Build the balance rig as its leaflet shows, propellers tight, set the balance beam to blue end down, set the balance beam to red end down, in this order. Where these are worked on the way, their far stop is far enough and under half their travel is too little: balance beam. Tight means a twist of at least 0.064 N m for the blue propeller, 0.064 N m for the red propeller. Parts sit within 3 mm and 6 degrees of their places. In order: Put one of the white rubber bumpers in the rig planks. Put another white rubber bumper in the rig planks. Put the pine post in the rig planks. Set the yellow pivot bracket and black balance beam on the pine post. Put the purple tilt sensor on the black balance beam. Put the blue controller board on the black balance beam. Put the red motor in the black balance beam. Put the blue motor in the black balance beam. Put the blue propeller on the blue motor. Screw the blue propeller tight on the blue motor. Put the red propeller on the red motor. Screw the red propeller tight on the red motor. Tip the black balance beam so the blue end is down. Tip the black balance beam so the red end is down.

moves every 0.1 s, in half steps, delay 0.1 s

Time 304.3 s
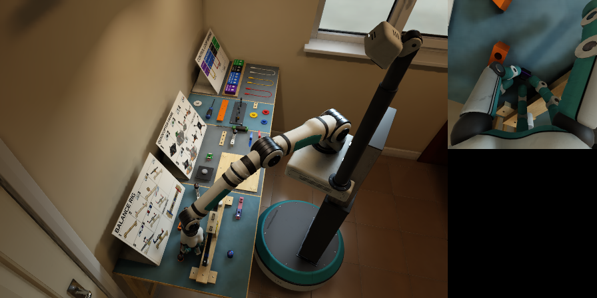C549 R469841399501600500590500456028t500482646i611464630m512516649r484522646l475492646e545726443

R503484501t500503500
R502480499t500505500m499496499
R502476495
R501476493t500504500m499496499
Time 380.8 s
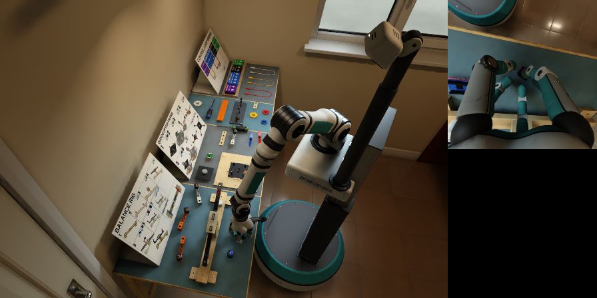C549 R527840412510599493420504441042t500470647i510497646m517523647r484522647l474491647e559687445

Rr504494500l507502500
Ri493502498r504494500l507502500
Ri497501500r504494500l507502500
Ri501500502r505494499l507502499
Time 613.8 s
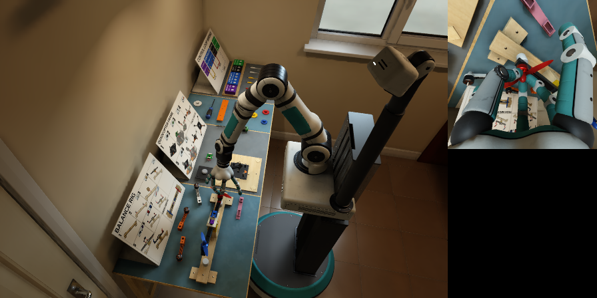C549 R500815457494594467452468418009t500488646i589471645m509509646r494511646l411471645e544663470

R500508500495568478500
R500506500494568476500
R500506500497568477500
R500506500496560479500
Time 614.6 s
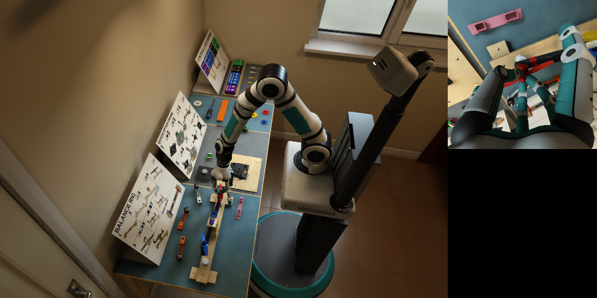C549 R500815457494594467401490490009t500488646i589471645m509509646r493511646l411471645e544663470

hold
Rt500516490m492491493
hold
hold
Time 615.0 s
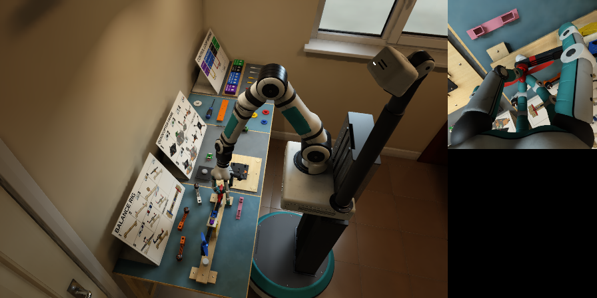C549 R500815457494594467400492496009t500488646i589471645m508510646r493510646l411471645e544663470

R500506500499518494500
R500504500498536487500
R500504500497556481500
R500506500496570475500
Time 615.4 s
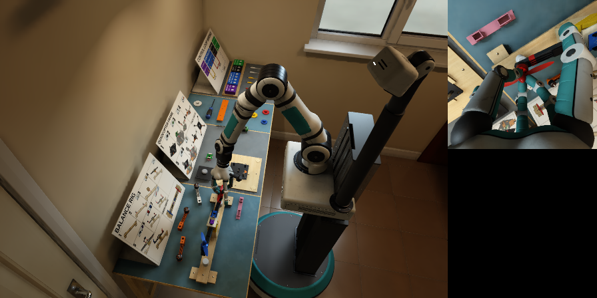C549 R500815457494594467400496509009t500488646i589471645m508510646r493511646l411471645e544663470

R500506500495578473500
R502506499494580471500
R502506499494578471500
R502506499495578473500
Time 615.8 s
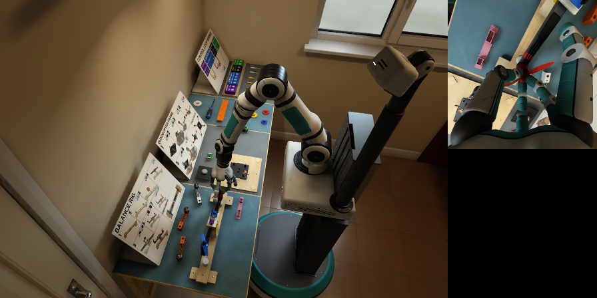C549 R500815457494594467422516560009t500488646i589471645m508510646r493510646l411471645e544663470

R502506499495580473500
R500506500494580471500
R500506500494578471500
R500506500494578471500
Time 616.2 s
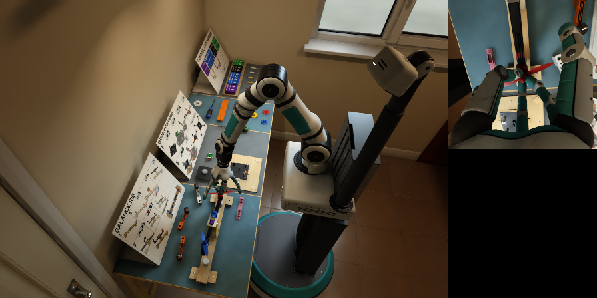C549 R499816457494594467474531592009t500488646i589471645m508510646r492510646l411471645e544663470

R502506499494578471500
R502506499495578473500m493491494r506488492
R502506499495580473500
R501504497494580471500
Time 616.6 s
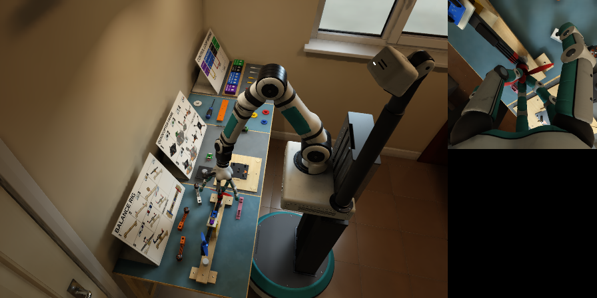C549 R499816457494594467536533587009t500488646i589471645m507511646r492510646l411471645e544663470

R503504496494578471500
R503504496494578471500
R503504496493580472500
R501504497494580474500
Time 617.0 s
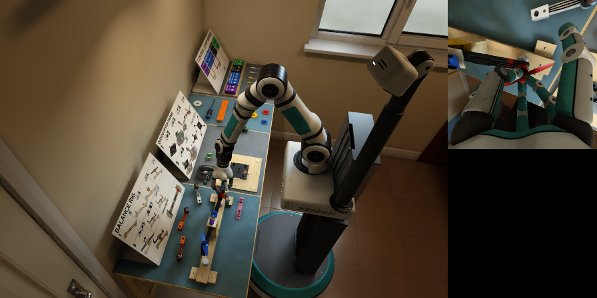C549 R500816457494594467584523549010t500488646i589471645m507511646r492511646l411471645e544663470

R501504497495578473500
R501504497494578471500m494490494r506487492
R499504498494578471500
R499504498494576474500
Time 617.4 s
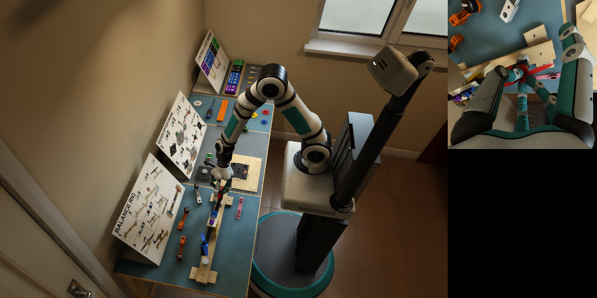C549 R500816457493594467600504491010t500488646i589471645m507511646r492511646l411471645e544663470

R499504498495568478500
R499504498496558479500
R499504498497544486500
R499504498497530490500
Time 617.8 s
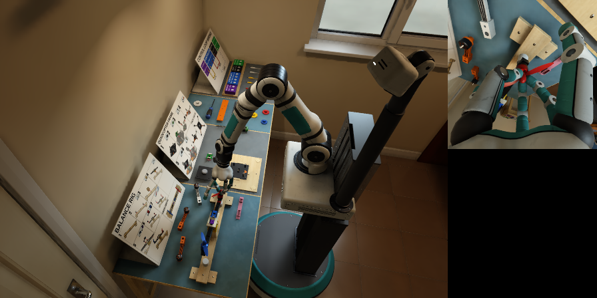C549 R500816457493594467582486444010t500488646i589471645m508511646r492511646l411471645e544663470

R499504498497516495500
hold
hold
R498502501
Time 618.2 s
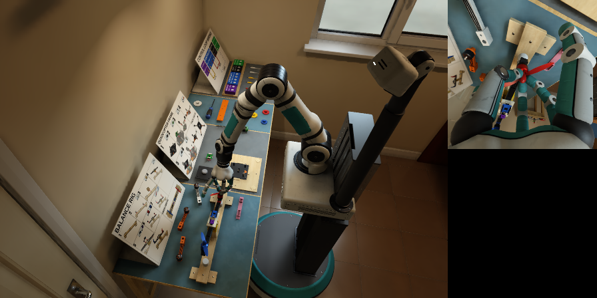C549 R500816457493594467572481433010t500488646i589471645m508511646r492511646l411471645e544663470

R499498503
R500496504
R502494504
R502492504
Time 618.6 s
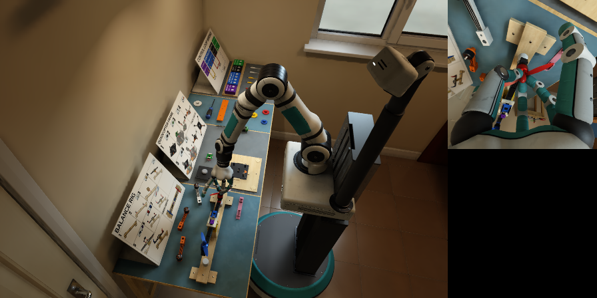C549 R500815457494594467572481433010t500488646i589471645m507511646r492511646l411471645e544663470

hold
hold
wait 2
R499500503
R498504501
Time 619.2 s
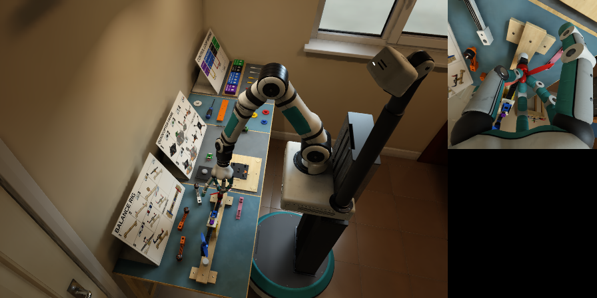C549 R500815457493594467572481433010t500488646i589471645m507511646r492511646l411471645e545663470

R500504500
R501504502
R501502502
hold
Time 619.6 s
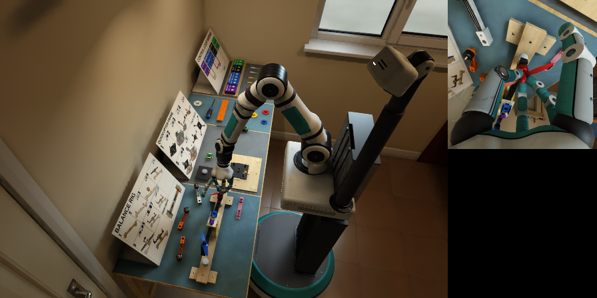C549 R500816457493594466572481433010t500489646i589471645m507511646r492511646l411471645e544663470

Rt500514491m495489494
hold
Rt500511494m496491496r505489494
Rt500504498m499497499r502496498
Rt500499500m500501500r499500500
Rr500501500
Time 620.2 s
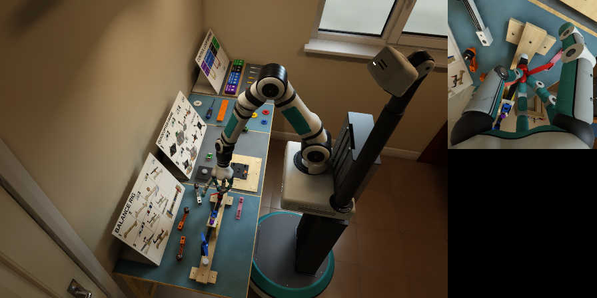C549 R500815457493594467572481433011t500488646i589471645m507511647r492512647l411471645e544663470

Rt500499500m501501500r499500500
Rm501501500r499500499
Rt500497499m502503500r498502499
Rt500492499i508497496m505506500r496505499l492497496
Rt500489500i515495491m509510500r493509499l487496492
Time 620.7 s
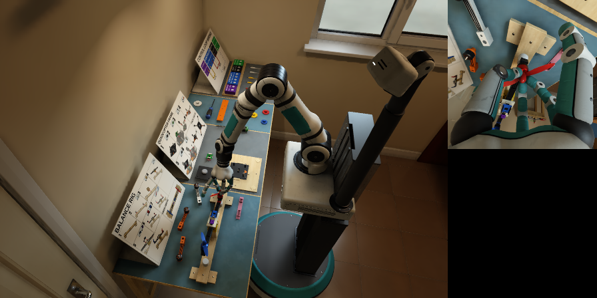C549 R500816457493594467572481433015t500486646i589471645m508513646r491514646l411471645e544663470

Rt500491501i516495490m510511501r494507501l487496492
Ri514496490m505506501r497504501l487496491
Ri510497492m501501501
Rt500499500i507498494l493497495
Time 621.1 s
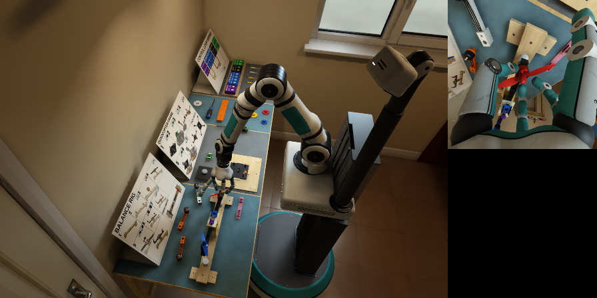C549 R500816457493594467572481433037t500475646i605466636m517523646r485521646l397467637e544663470

Rl494498496
R503498501i503499498m499499500l495498496
hold
hold
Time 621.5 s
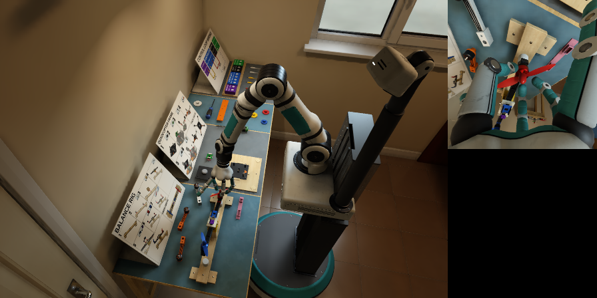C549 R500816457493594467572481433037t500474646i612464630m516522647r485521647l388464630e544663470

R503498501
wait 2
Rt500503500m498497500r502497500
R500498500t500505500m497496500r503496500
Rm497496500r503496500
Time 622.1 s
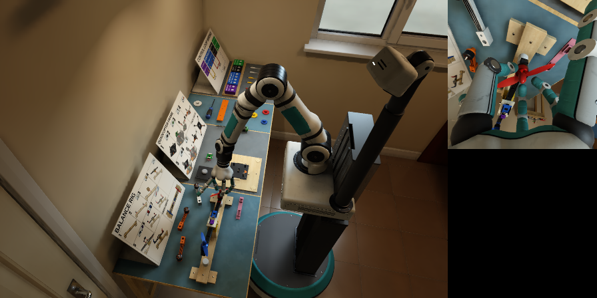C549 R500816457493594467572481433035t500475646i613464629m515521647r485521647l387463629e544663470

Rt500505500m497495500r503496500
Rt500505500m497495500r503496500
Rt500505500m497495500r503496500
Rt500505500m496495500r503496500
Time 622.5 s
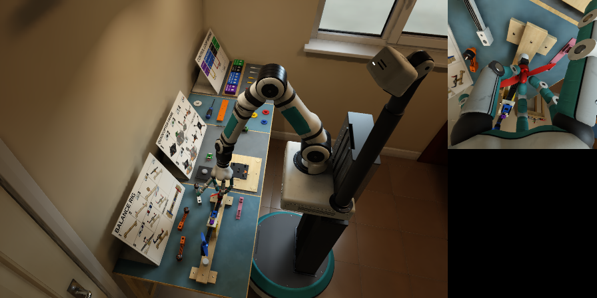C549 R499816457493594467572481433023t500481647i613464629m512516647r488516647l387463629e544663470

Rt500505500m496495500r503495500
Rt500505500m496495499r503495500
Rt500505500m499499499r504495500
Rt500503498m497496497r503497498
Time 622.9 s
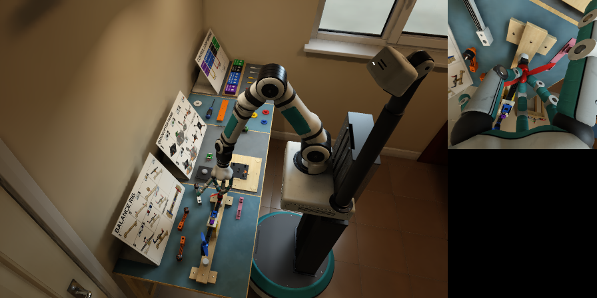C549 R500816457493594467572481433013t500486647i613464629m509512648r491512648l387463629e544663470

Rt500508494i498501502m494492494r505493494l502501502
Rt500513491i494502505m490487492r508489491l506502505
Rt500512492i493502506m491489492l507502506
Ri494502505m492489493l506502505
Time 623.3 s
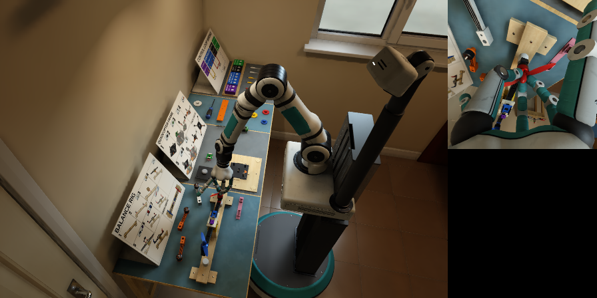C549 R500816457493594467572481433010t500488646i611464631m508511647r492511647l389464631e544663470

Rt500512492i494502505m491489492l506502505
Rt500513492i494502505m491488492r508489492l506502505
Ri494502504l506502504
Ri495501503r509489492l505502503
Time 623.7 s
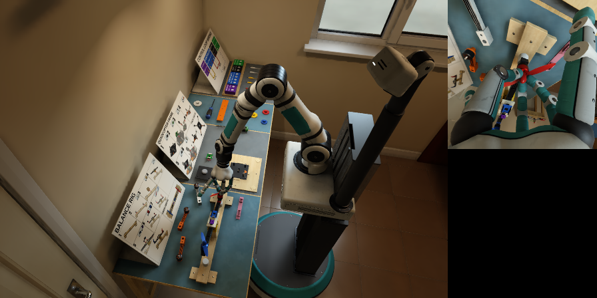C549 R500816457493594467572481433010t500488646i604467637m508510647r492511647l397466637e544663470

hold
Ri495501503l505501503
Ri495502503l506502503
R503502501
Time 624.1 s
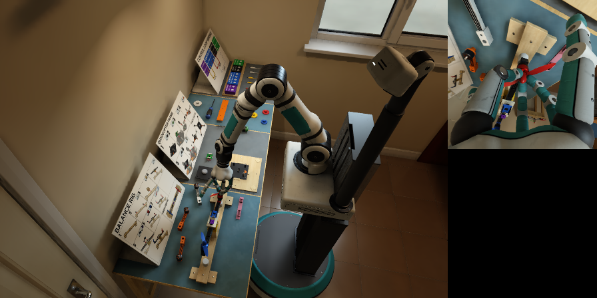C549 R500816457493594467572481433010t500488646i597468641m508510647r492511647l403469641e544663470

R503502501502490504500
R503500501503472510500i497501501l504501502
R503500501503450519500
R503500501505430527500
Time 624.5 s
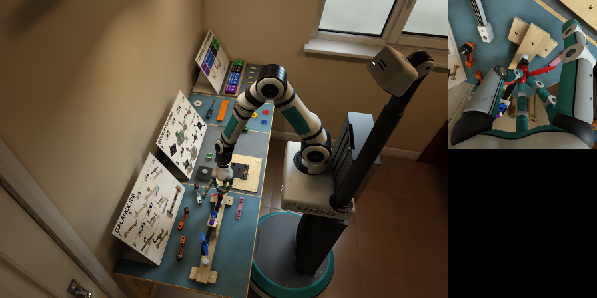C549 R500816457494594467582486445010t500488646i592470644m506511647r491510647l409470644e544663470

R502500499506418530500i497501501m495486492
R502500499506414530500m499484492r513492491
R502500499506412530500m503482493r514493492
R503500501505412531500m507482494
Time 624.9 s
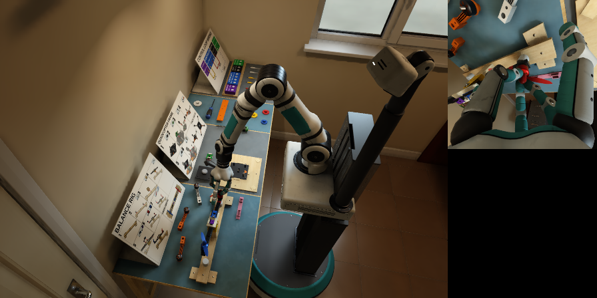C549 R499816457493594467600508503011t500488646i589471645m497514644r488507646l411471645e544663470

R504498498505412531500t499514492m513483497r518495492
R505498493505410531500t498514491m518483498r521496491
R508498489504408529500t500514492m509487498r520495492
R512498487506406529500
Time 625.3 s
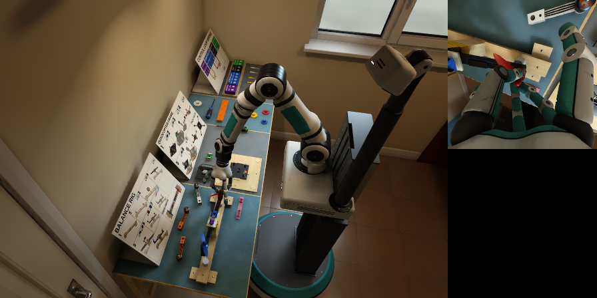C549 R498816459492594468574527562016t500490645i589471645m489512640r478503646l411471645e544663470

R511498490506408529500t500509495m507488498r520495493
R515500490504408529500t500508495m509487499r522496493
R518500491504410529500
R520500494506410529500
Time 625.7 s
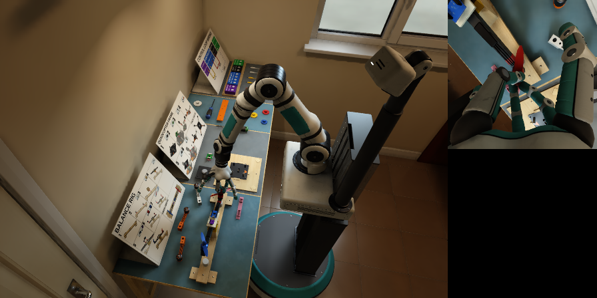C549 R497816457492594467511533594012t500495642i589471645m493511642r477499645l411471645e544663470

R521502496505410527500t500506496m502488495
R521502501505412527500
R521500505506412529500
R520500508506412529500
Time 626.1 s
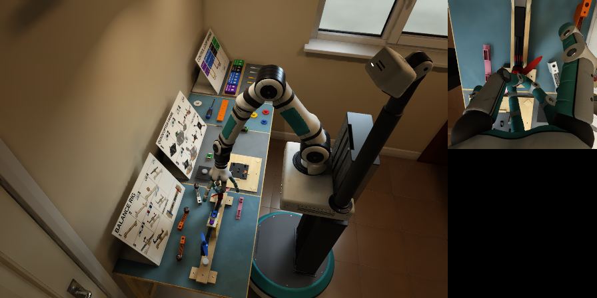C549 R498815455493594467444524579005t500498641i589471645m501506643r478496643l411471645e544663469

R518502509506412529500
R514504511506412530500
R508506512506412530500t500507496r522495492
R503506510508414529500
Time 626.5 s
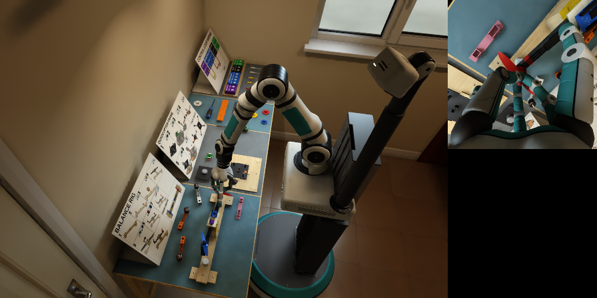C549 R500815455494594466403503526005t500494643i589471645m506501643r483508648l411471645e544663469

R497506508506414530500m491498496r515488490
R496504505506414530500t500510493r510485490
R495504503506414530500t500511493m489500497r508483490
R495504503507414532500
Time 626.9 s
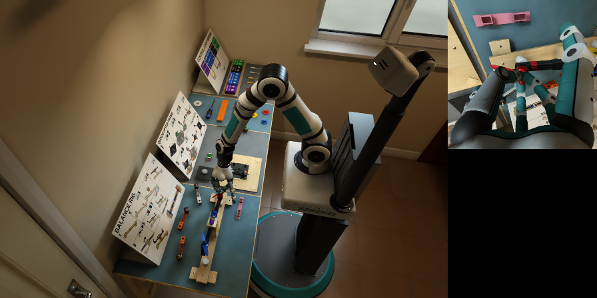C549 R501815456494594467410481461006t500492644i589471645m508499643r487511648l411471645e544663470

R493502504505414531500
R492502502505414531500
R492502502506414530500t501512493m490501497r509485491
R493502499506414530500
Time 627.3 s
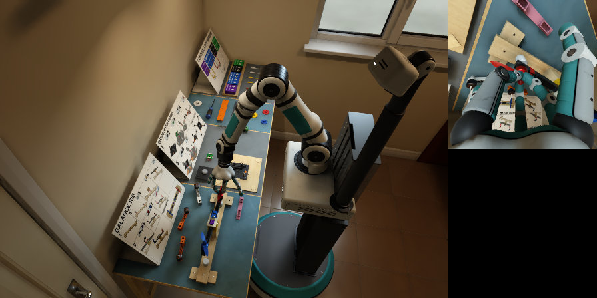C549 R501815457494594467460467415006t500492644i589471645m507499643r485509648l411471645e544663470

R492502497506422529500
R492502497504434525500
R491502496504446521500t501512492m490501497r509486491
R492502493503460514500t501512492
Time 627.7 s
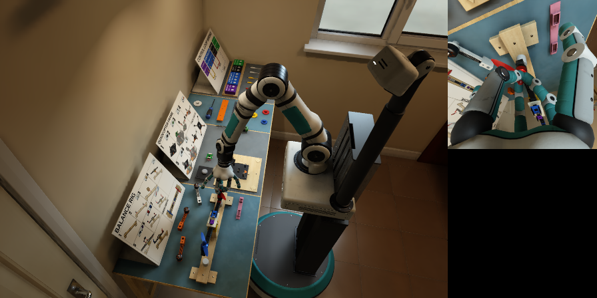C549 R501816458494594467518469407006t500492644i589471645m507499643r484508648l411471645e544663470

R494502492500476509500t500511494m491498496r517490491
R494502492500490504500
hold
Rt500511493r514487490
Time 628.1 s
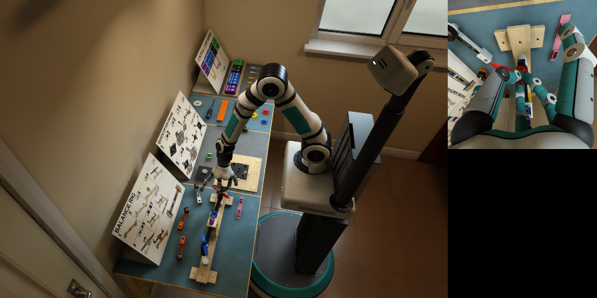C549 R500816458493594467534472411006t500492644i589471645m508499643r487511648l411471645e544663470

Rm490500496r511486490
hold
Rm489500496r509484490
R498500492t500506497m496499499r505492496
